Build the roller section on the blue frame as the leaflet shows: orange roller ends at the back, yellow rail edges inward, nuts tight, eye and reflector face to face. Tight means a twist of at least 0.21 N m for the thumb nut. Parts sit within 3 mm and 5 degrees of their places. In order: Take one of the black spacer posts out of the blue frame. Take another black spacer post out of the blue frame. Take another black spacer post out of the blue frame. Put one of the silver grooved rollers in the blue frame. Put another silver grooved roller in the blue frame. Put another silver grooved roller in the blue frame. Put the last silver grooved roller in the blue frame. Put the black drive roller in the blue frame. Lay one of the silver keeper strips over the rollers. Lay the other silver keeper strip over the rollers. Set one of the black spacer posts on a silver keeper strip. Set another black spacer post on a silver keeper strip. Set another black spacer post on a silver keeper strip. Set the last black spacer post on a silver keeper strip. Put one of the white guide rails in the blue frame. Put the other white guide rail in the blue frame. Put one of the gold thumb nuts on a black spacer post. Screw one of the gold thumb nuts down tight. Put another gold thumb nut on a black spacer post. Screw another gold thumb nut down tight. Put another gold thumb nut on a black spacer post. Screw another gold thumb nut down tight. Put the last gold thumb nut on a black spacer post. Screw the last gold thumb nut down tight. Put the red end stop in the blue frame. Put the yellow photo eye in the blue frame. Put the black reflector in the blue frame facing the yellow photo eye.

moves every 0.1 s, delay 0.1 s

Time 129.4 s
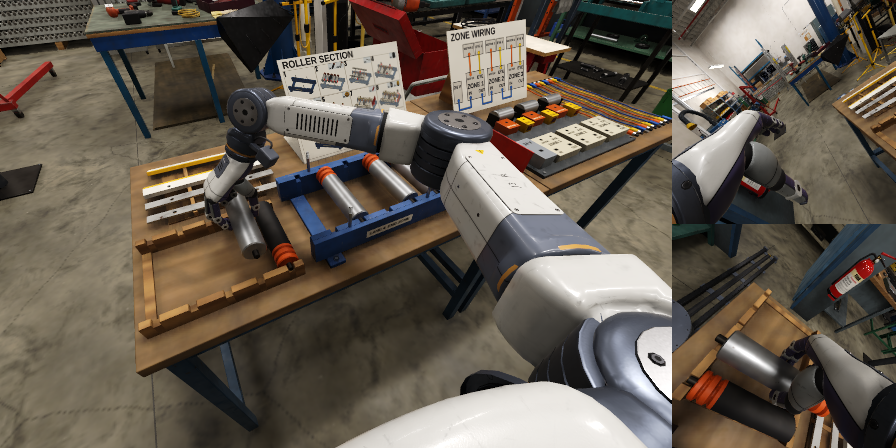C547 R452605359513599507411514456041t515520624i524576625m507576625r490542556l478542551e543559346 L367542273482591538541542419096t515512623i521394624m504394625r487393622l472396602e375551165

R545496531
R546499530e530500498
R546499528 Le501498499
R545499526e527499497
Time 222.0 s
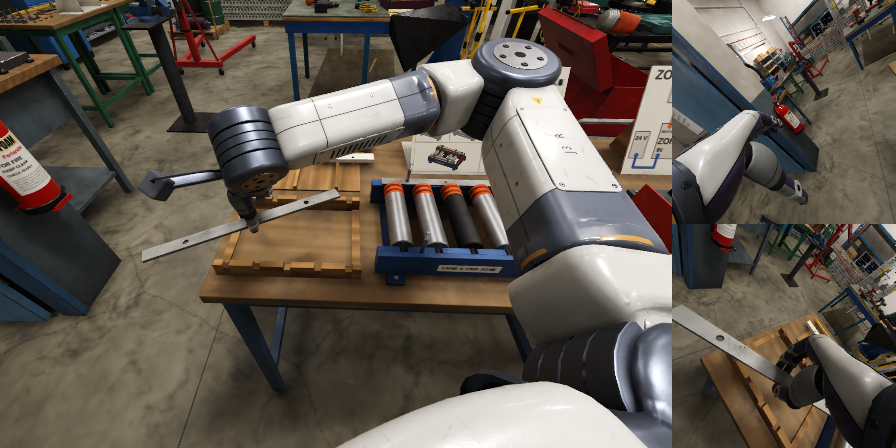C546 R462591339500600500457500590020t515530624i523565625m506565626r490543556l478542551e552537344 L367542273482591538541542419096t515512623i521394624m504394625r487393622l472396602e375551165

R497498493
hold
hold
R500500500
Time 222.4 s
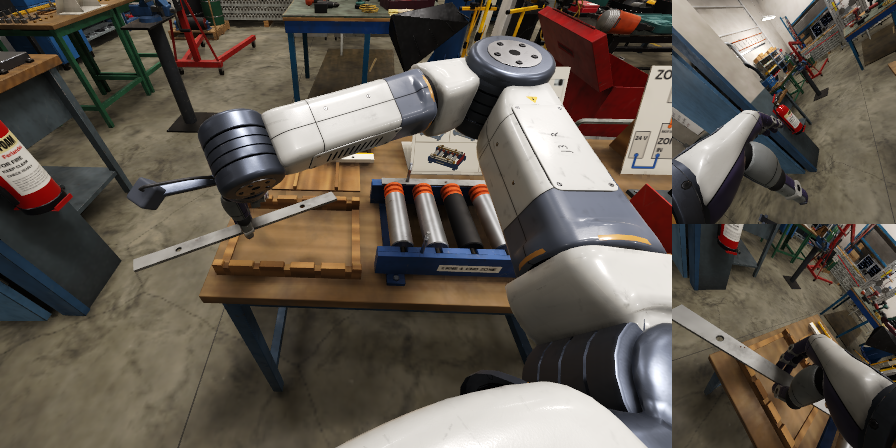C546 R461590336500600500455500589020t515530624i523565625m506565626r490543556l478542551e550537344 L367542273482591538541542419096t515512623i521394624m504394625r487393622l472396602e375551165

hold
hold
B497495500
B491484500
B484471500
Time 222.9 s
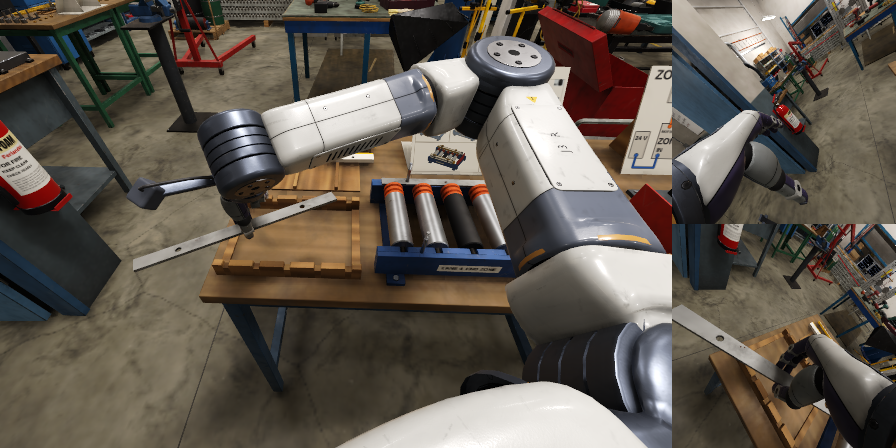C547 R461590336500600500455500589020t515530624i523565625m506565626r490543556l478542551e551537344 L367542273482591538541542419096t515512623i521394624m504394625r487393622l472396602e376551164

B478460500
B473451499
B470447499
B470448500
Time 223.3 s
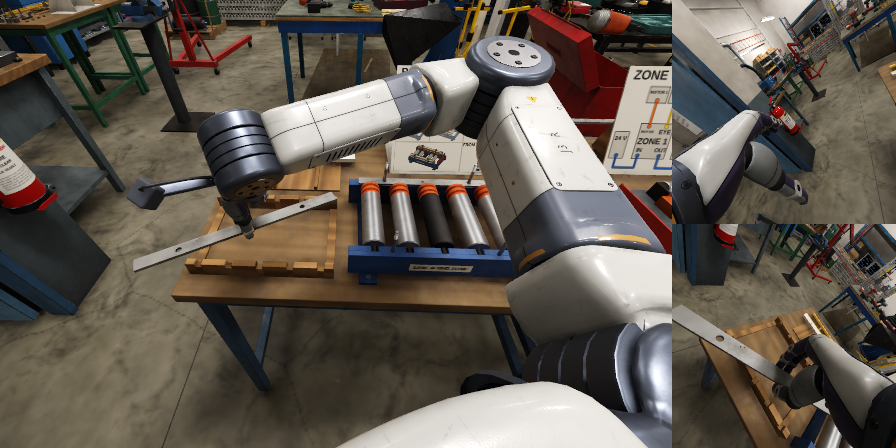C547 R461590336500600500455500589020t515530624i523565625m506565626r490543556l478542551e550537344 L367542273482591538541542419096t515512623i521394624m504394625r487393622l472396602e375551165

B474452501
B478459500
B482469500
B490482500
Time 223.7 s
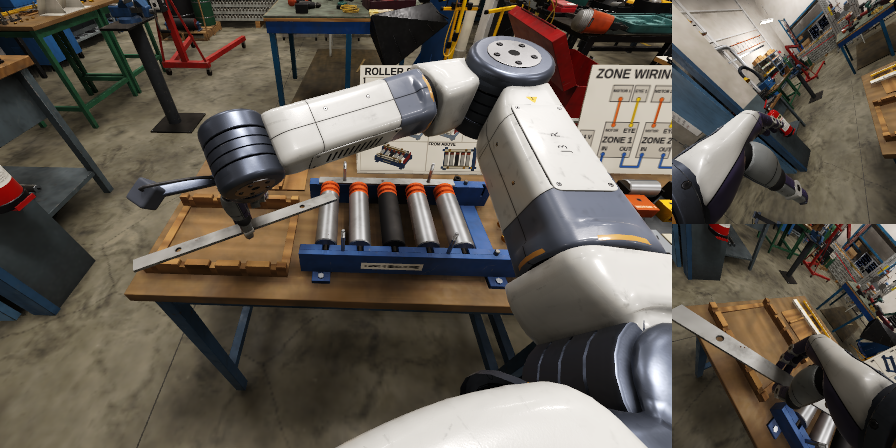C546 R460590336500600500455500589020t515530624i523565625m506565626r490543556l478542551e549537345 L367542273482591538541542419096t515512623i521394624m504394625r487393622l472396602e374551165

B497494498
B500501489
B501502474
B501501459
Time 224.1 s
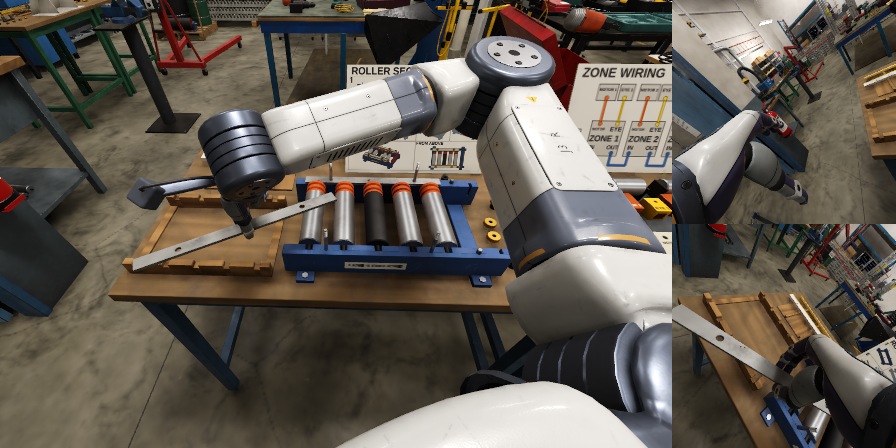C546 R460590336500600500455500589020t515530624i523565625m506565626r490543556l478542551e550537344 L367542273481591538541542419096t515512623i521394624m504394625r487393622l472396602e374551165

B500499446
Rt500508498i500495498m500495498 B499499437
B499499431
R499499498 B500500427
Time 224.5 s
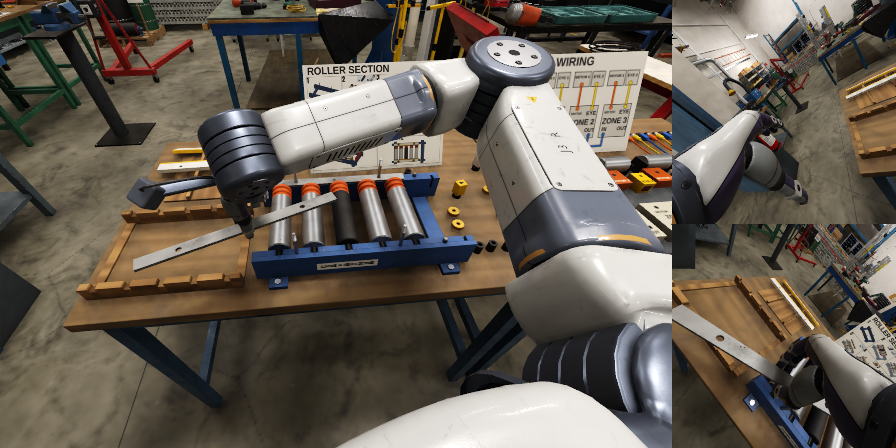C547 R460590336500600500455500589020t515530624i523565625m506565626r490543556l478542551e550537344 L367542273482591538541542419096t515512623i521394624m504394625r487393622l472396602e375551164

B500500426
B500500430
B500500438
B500500448
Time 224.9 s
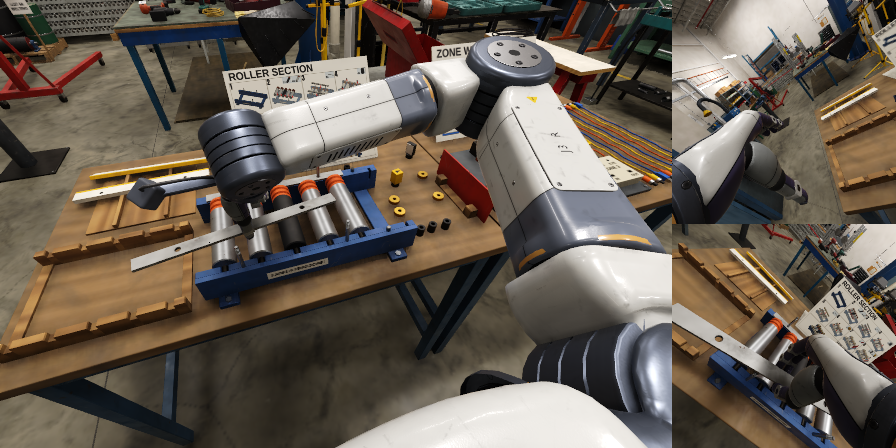C547 R461590336500600500455500589020t514530624i524564625m506565626r490543556l478542551e550537344 L367542273482591538541542419096t515512623i521394624m504394625r487393622l472396602e375551164

B500500460
B500500475
B500500489
hold
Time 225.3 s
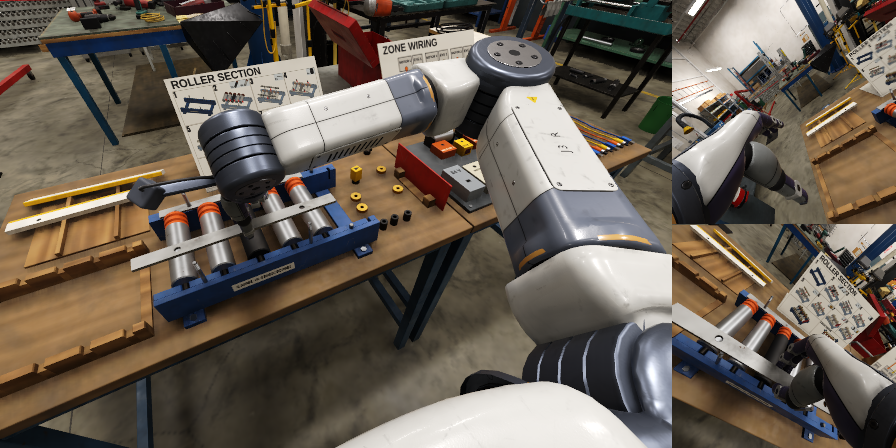C547 R460590336500600500455500589020t514530624i524564625m506565626r490543556l478542551e551537344 L367542273482591538541542419096t515512623i521394624m504394625r487393622l472396602e374551165

hold
B500500500
hold
hold
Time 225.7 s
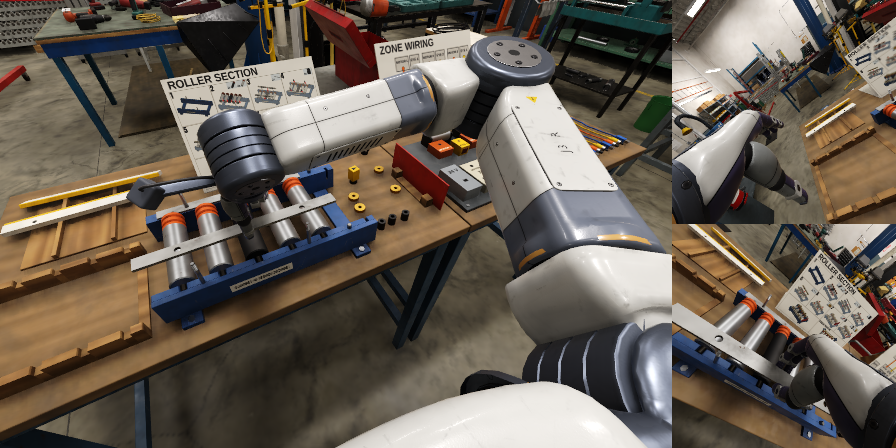C546 R461590336500600500455500589020t514530624i524564625m506565626r490543556l478542551e550537344 L367542273482591538541542419096t515512623i521394624m504394625r487393622l472396602e375551165

hold
hold
R500501500
R500502500
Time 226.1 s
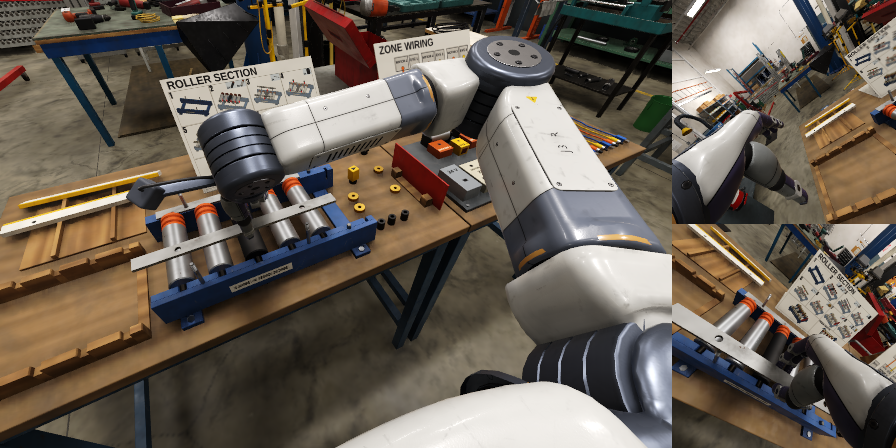C547 R461590336500600500455500589020t514530624i524564625m506565626r490543556l478542551e550537344 L367542273482591538541542419096t515512623i521394624m504394625r487393622l472396602e375551164

R501504501
R502505501
R502506501t502509498
R501506501
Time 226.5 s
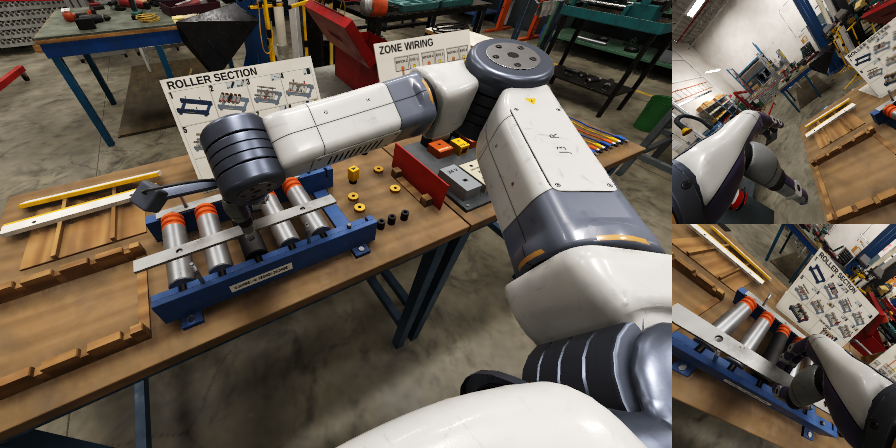C547 R461592336500600500455500589020t514530624i524564625m506565626r490543556l478542551e550538345 L367542273482591538541542419096t515512623i521394624m504394625r487393622l472396602e375551164

R501508501
R502509501
R502510500
R501509501500501501500
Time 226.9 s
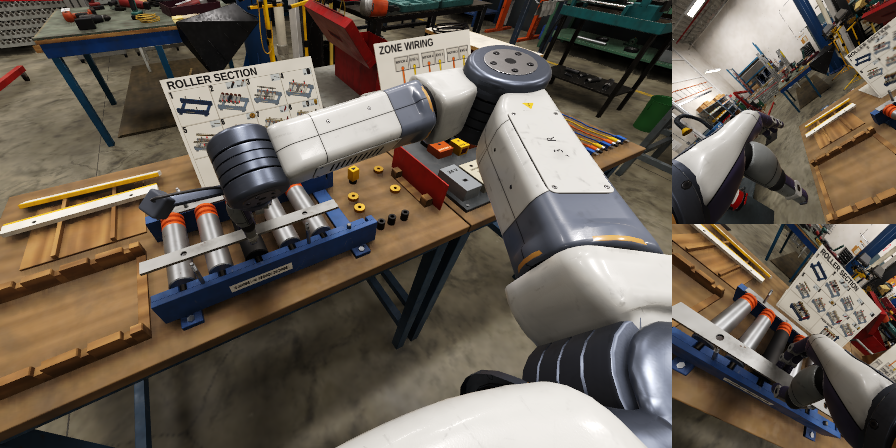C546 R461595337500600500455500589020t515530624i524564625m506564625r490543556l478542551e551540345 L367542273482591538541542419096t515512623i521394624m504394625r487393622l472396602e375551165

R501507501
R501505500
R500504500
R500504500
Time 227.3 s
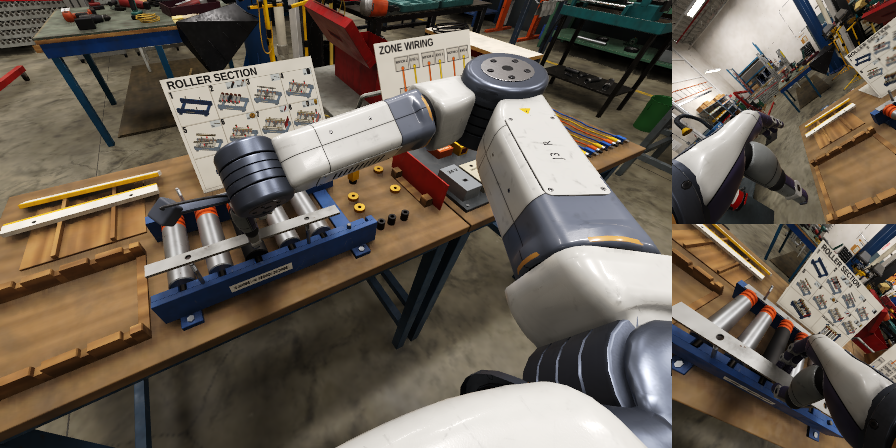C547 R462598337499600500456500590020t515530624i524564625m506564625r490543556l478542551e551542345 L367542273482591538541542419096t515512623i521394624m504394625r487393622l472396602e375551164

R500503500
hold
hold
R500500500
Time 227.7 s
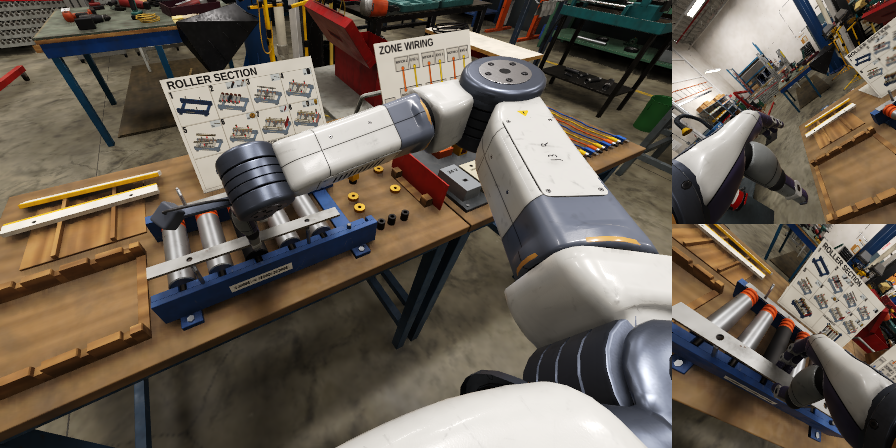C546 R462599337499600500456500590020t515530624i524564625m506564625r490543556l478542551e551542345 L367542273482591538541542419096t515512623i521394624m504394625r487393622l472396602e375551165

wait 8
R500500499
R500501499500499500500
R500502499
R500503500
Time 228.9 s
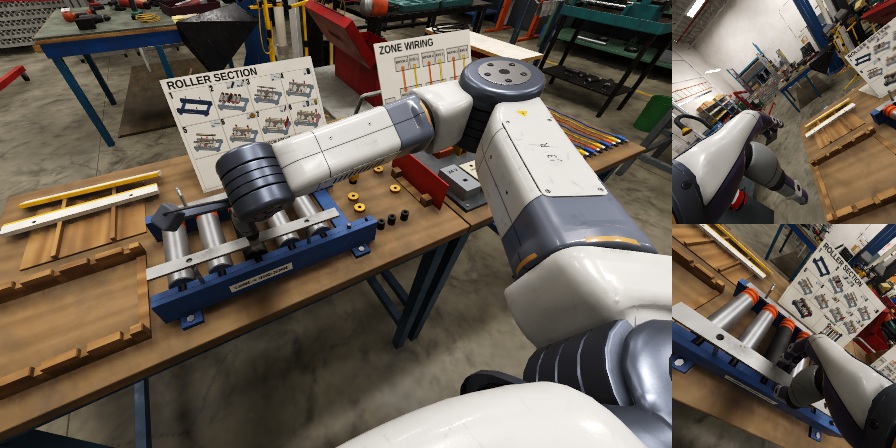C546 R462599337499600500455500589020t515530624i524564625m506564625r490543556l478542551e551543345 L367542273482591538541542419096t515512623i521394624m504394625r487393622l472396602e375551165

R500503499
R500503499
R500502500
R500502500
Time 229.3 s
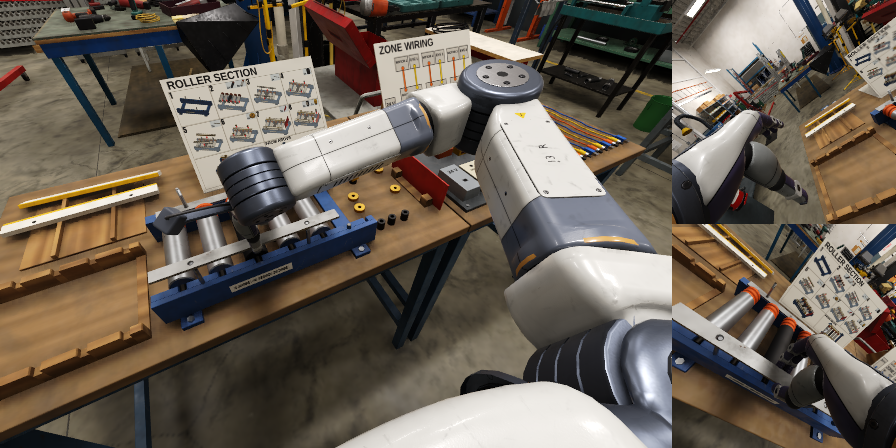C547 R462601336499600500455500589020t515530624i524564625m506564625r490543556l478542551e551543345 L367542273482591538541542419096t515512623i521394624m504394625r487393622l472396602e375551164

R500502500
hold
R500501499
Rt500509497i499496499
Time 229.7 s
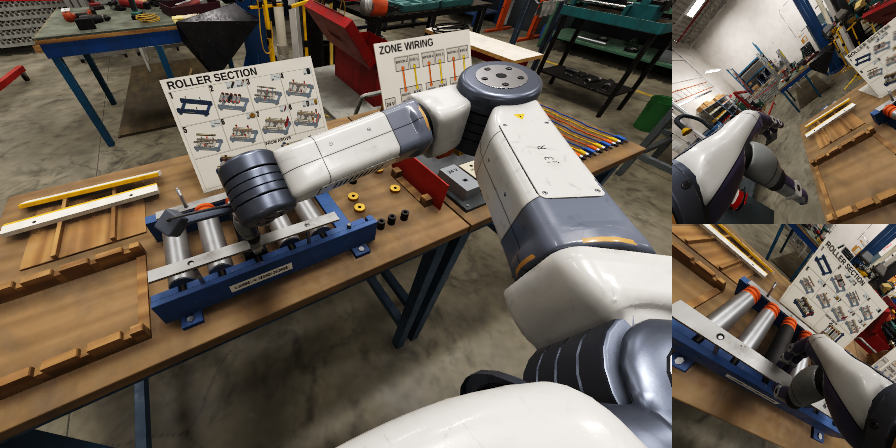C547 R462601337499600500455500589020t515530624i524564625m506564625r490543556l478542551e551544345 L367542273482591538541542419096t515512623i521394624m504394625r487393622l472396602e375551164

hold
R500500500
R500500500
hold
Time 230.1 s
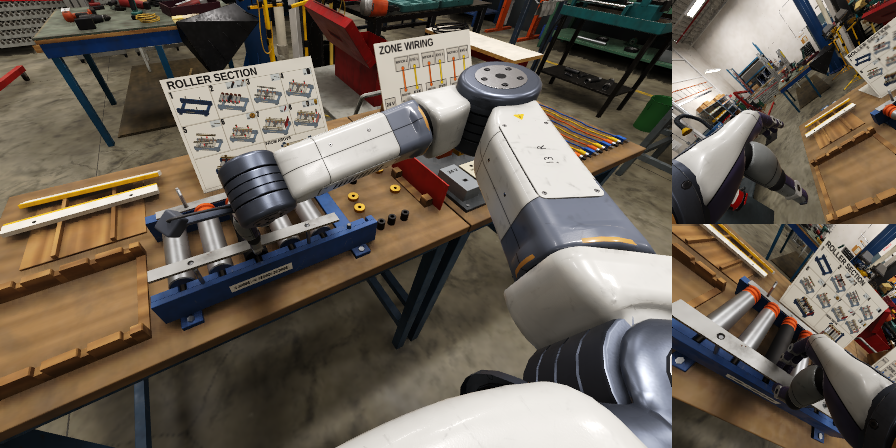C546 R462602337499600500455500589020t515530624i524565625m506565625r490543556l478542551e551544345 L367542273482591538541542419096t515512623i521394624m504394625r487393622l472396602e375551165

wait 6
R500500501
hold
R500500501
R500500501
hold
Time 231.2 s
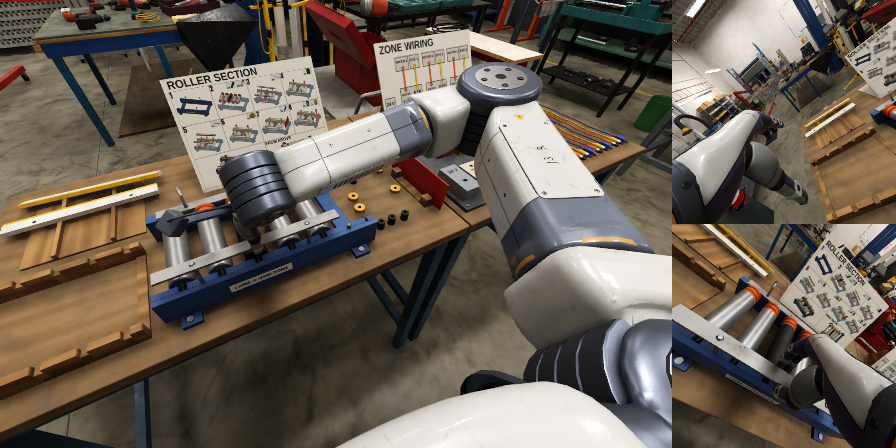C547 R462602337499600500455500589020t515530624i524565625m506564625r490543556l478542551e551544345 L367542273482591538541542419096t515512623i521394624m504394625r487393622l472396602e375551165

R500501500
R500501500
R500502500
hold
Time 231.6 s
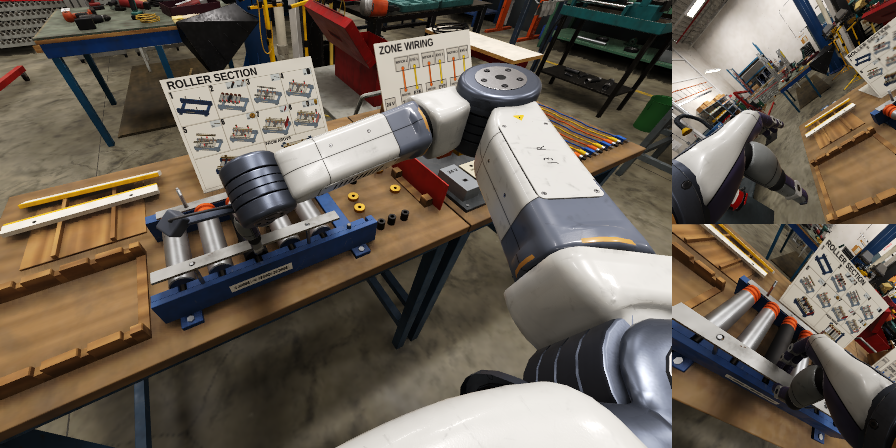C546 R462602337499600500455500589020t515530624i524565625m506564625r490543556l478542551e551544345 L367542273482591538541542419096t515512623i521394624m504394625r487393622l472396602e375551165

R500501500
hold
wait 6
R500501500
R499502500
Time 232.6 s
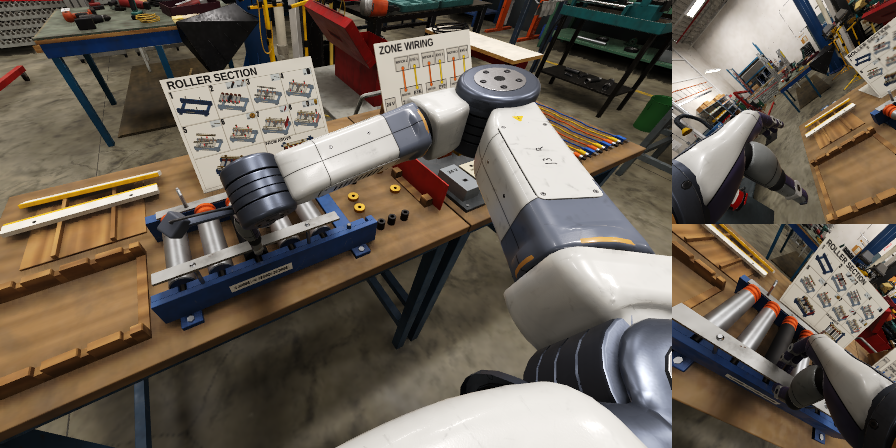C546 R462603337499600500455500589020t515530624i524565625m506564625r490543556l478542551e551545346 L367542273482591538541542419096t515512623i521394624m504394625r487393622l472396602e375551165

R499503499
R499504499
R500505499
R501506499e499500500
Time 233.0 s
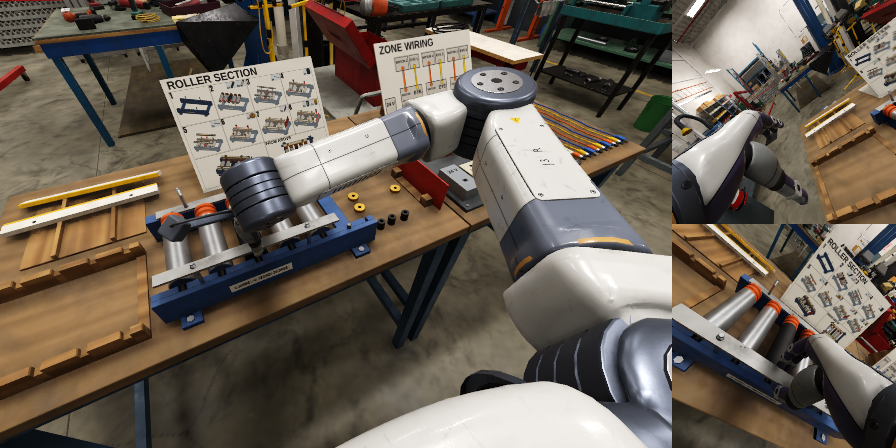C546 R462604337499600500455500589020t515530624i524565625m506564625r490543556l478542551e551545346 L367542273482591538541542419096t515512623i521394624m504394625r487393622l472396602e375551165

R500507499
R500507500
R500507500
R500505500
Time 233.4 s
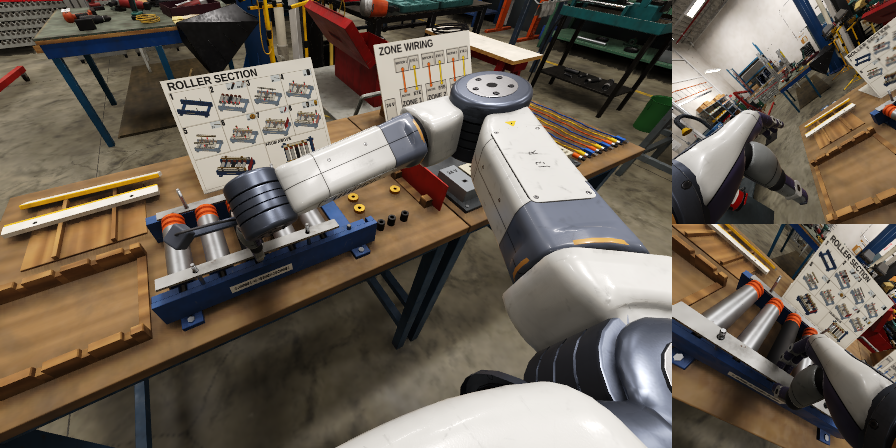C546 R462608337499600500455500589020t515530624i524565625m506565625r490543556l478542551e550547346 L367543273482591538541542419096t515512623i521394624m504394625r487393622l472396602e375551164

R500505500
R500503501
R501503501
hold
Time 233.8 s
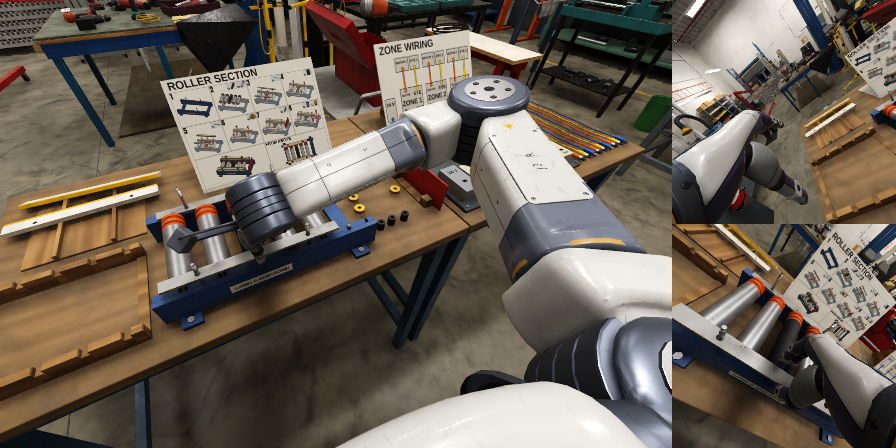C547 R462609337499600500455500589020t515530624i524565625m506565625r490543556l478542551e550548346 L367543273482591538541542419096t515512623i521394624m504394625r487393622l472396602e375551164

hold
R500500500
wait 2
R500500500t500504499i500498499m500497499
Rt500501500i500499500m500499500
Rt500498500i500502500m500502500
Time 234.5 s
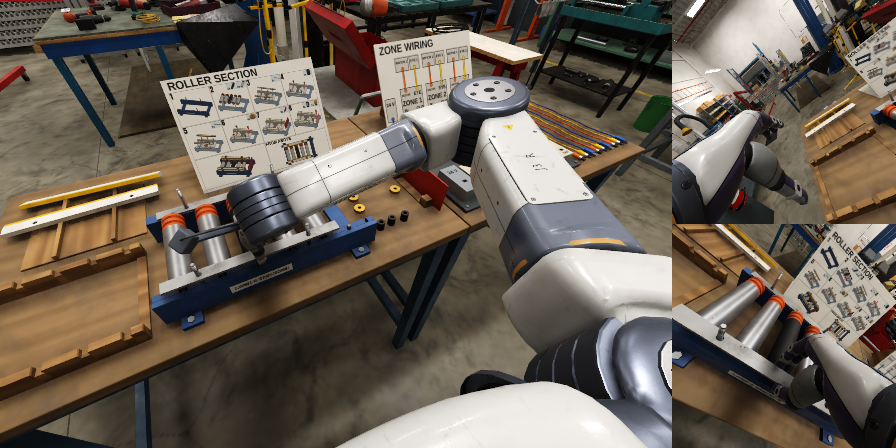C546 R462610337499600500455500589020t515530624i524565625m506565625r490543556l478542551e551549346 L367543273482591538541542419096t515512623i521394624m504394625r487393622l472396602e375551164

Rt500496500i500505500m500505500
Rt500495500i500506500m500507500r500499502l500499501
Rt500495500r501497503l500499503
Rm500503500r500498506l500499503
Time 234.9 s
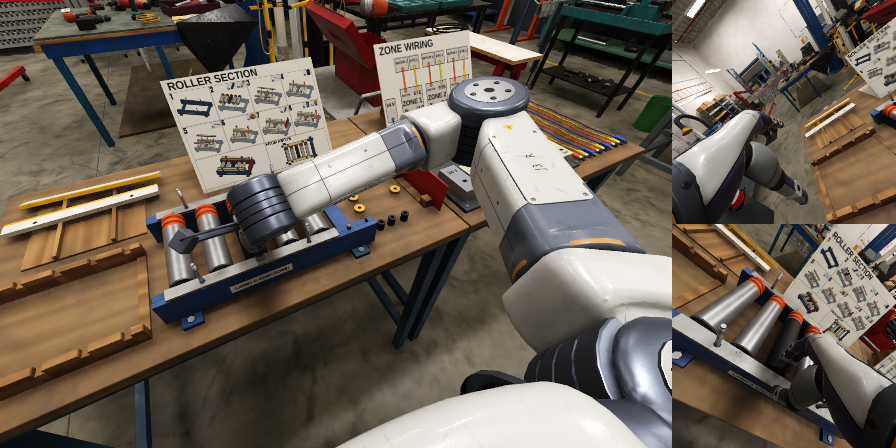C546 R462610337499600500455500589028t515526624i524569625m506569626r490542556l478542551e550549346 L367543273482591538541542419096t515512623i521394624m504394625r487393622l472396602e375551164

Rr500499504l501498505
Rr500500503l500500503
Rr500500502l500500503
Rr500500502l500500502
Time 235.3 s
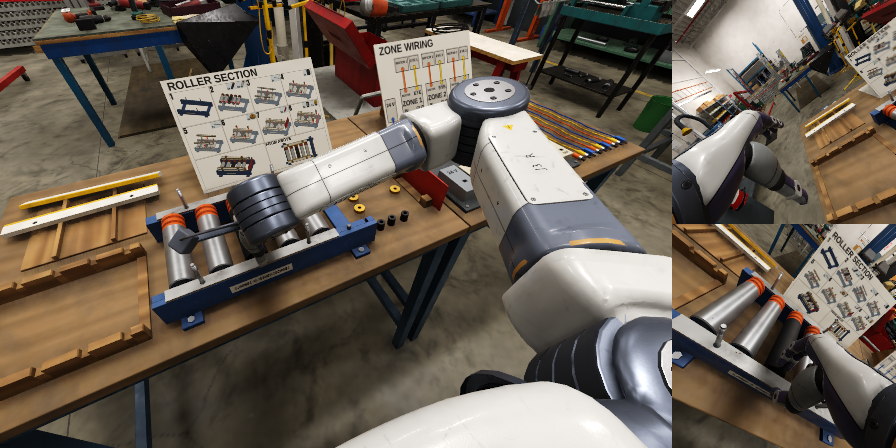C546 R462610337499600500455500589034t514523624i524571625m506572626r490540562l478539556e550548346 L367543273482591538541542419096t515512623i521394624m504394625r487393622l472396602e375551164

Rr500500502
Rr500500502
Rr500500502l501500501
R500497499r500500502
R500493499
R500487499l500500501
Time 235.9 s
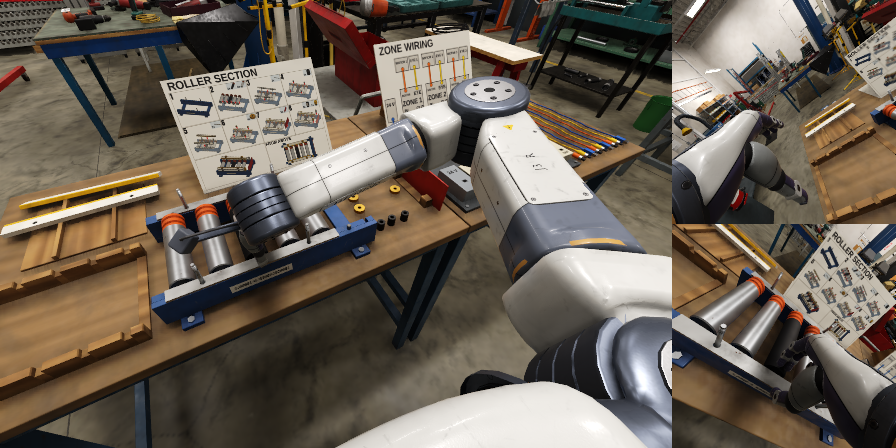C546 R462610337499600500455500589034t514523624i524571625m506572626r490540565l479540559e551548346 L367543273482591538541542419096t515512623i521394624m504394625r487393622l472396602e375551164

R500483500
R502478501
R505476503e508485498
R509477505
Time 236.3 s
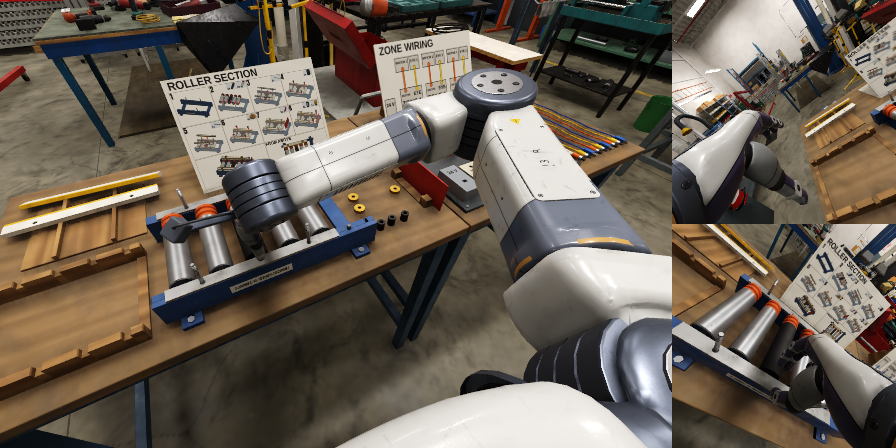C546 R462603337499600500455500589034t514523624i524571625m506572626r490540566l479540560e551545346 L367543273482591538541542419096t515512623i521394624m504394625r487393622l472396602e375551164

R513480507
R514484508
R514486509
R512489507
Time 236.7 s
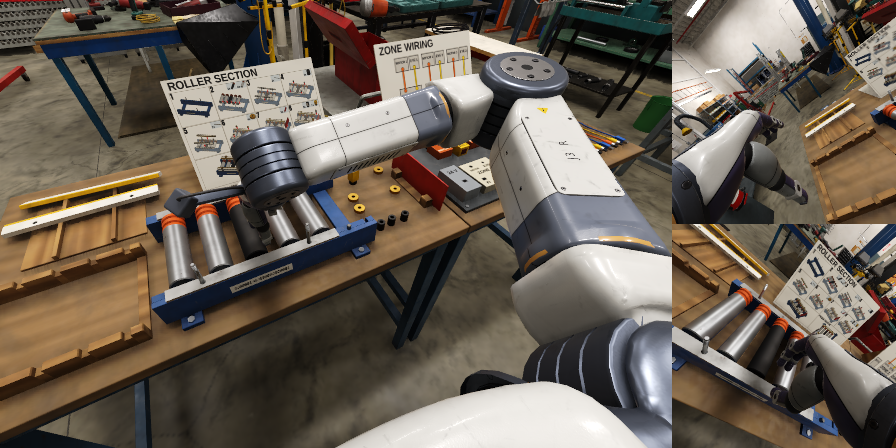C546 R467595339499600500455500589034t514523624i524571625m506572626r490540566l479540560e557541345 L367543273482591538541542419096t515512623i521394624m504394625r487393622l472396602e375551164

R509492506
R505496503
hold
hold
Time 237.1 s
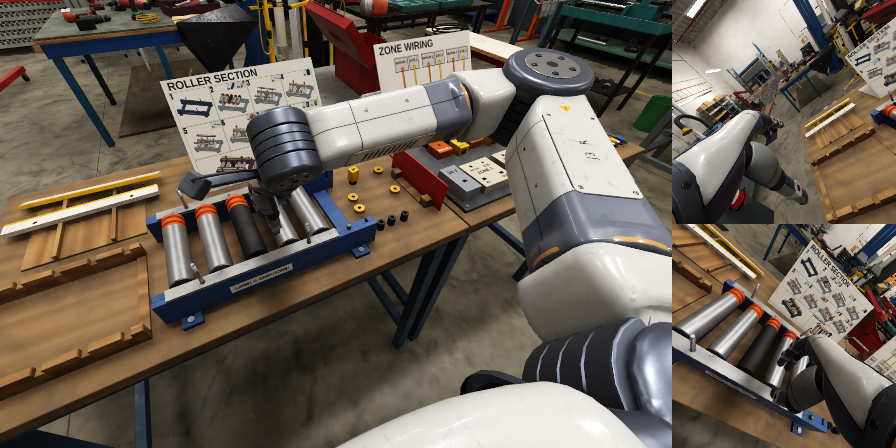C546 R470592342499600500455500589034t514523624i524571625m506572626r490540566l479540560e562540344 L367543273482591538541542419096t515512623i521394624m504394625r487393622l472396602e375551164

R500500500
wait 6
R505500504
R511500509
R518501512
R523502514e527502493
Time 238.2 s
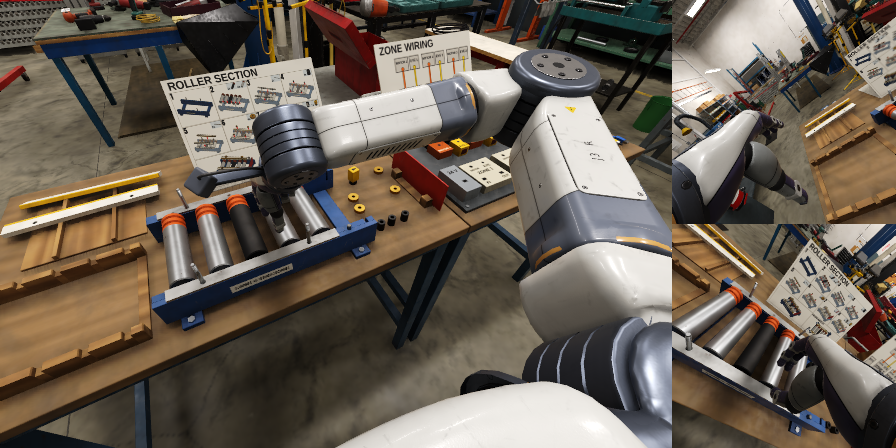C546 R472592343500600500455500589034t514523624i524571625m506572626r490540566l479540560e565540343 L367543273482591538541542419096t515512623i521394624m504394625r487393622l472396602e376551164

R528503517
R532504520
R538503522
R542502525
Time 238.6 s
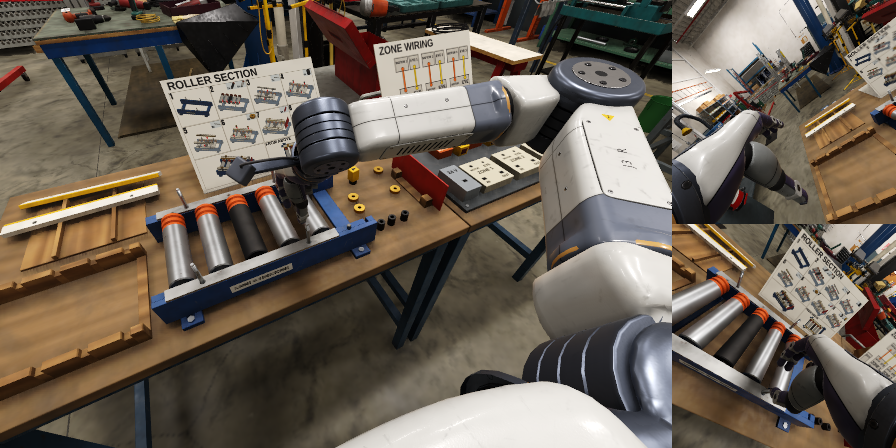C546 R481592349499600500455500589034t514523624i524571625m506572626r490540566l479540560e578542340 L367543273482591538541542419096t515512623i521394624m504394625r487393622l472396602e375551164

R545502526
R545503526500500499500
R545502526e538506474
R544502526
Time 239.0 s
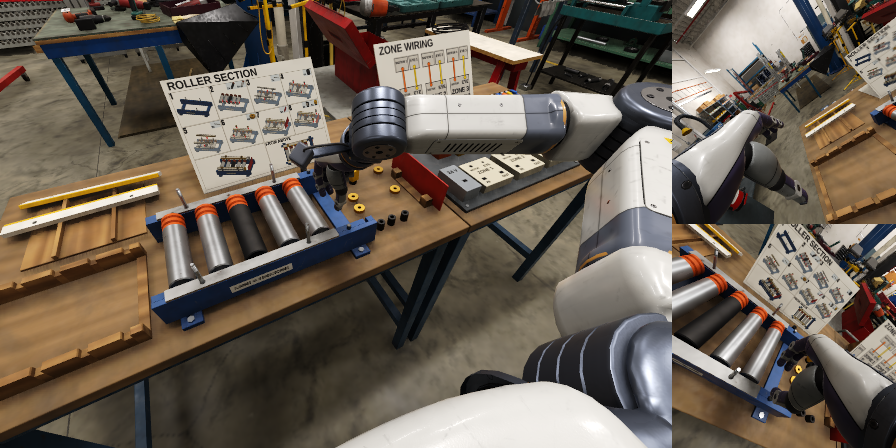C546 R500594360500600500455500589034t514523624i524571625m506572626r490540566l479540560e595546331 L367543273482591538541542419096t515512623i521394624m504394625r487393622l472396602e375551164

R544505528
R542511528
R538522527
R532532522
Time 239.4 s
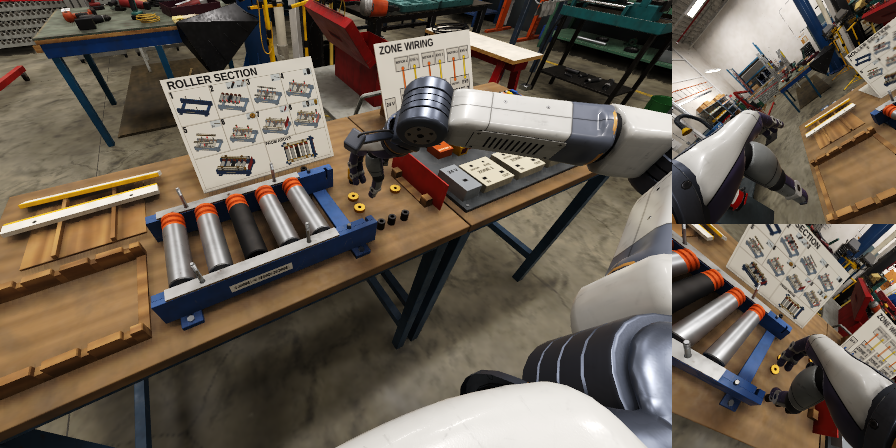C546 R517595371500600500455500589034t514523624i524571625m506572626r490540566l479540560e608549321 L367542273482591538541542419096t515512623i521394624m504394625r487393622l472396602e375551165

R522538515
R513539509
R506536504
R504532501
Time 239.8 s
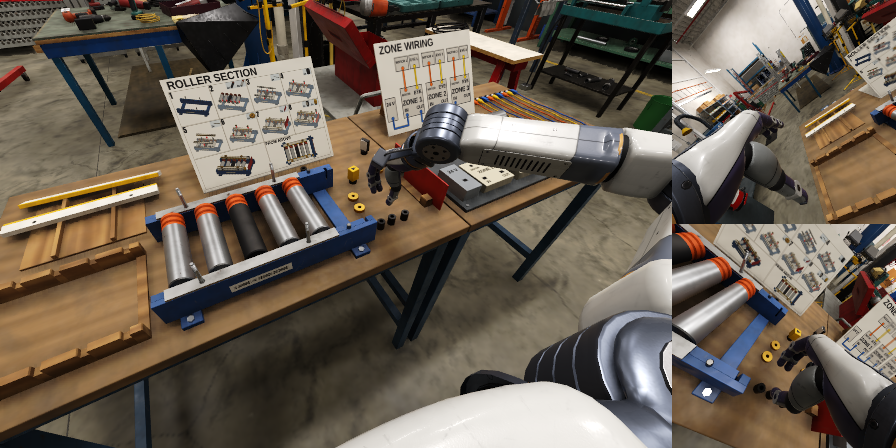C546 R527609377500600500455500589034t514523624i524571625m506572626r490540566l479540560e612553317 L367542273482591538541542419096t515512623i521394624m504394625r487393622l472396602e375551164

R502526500
R501522500
R500516500e498499503
R500511500
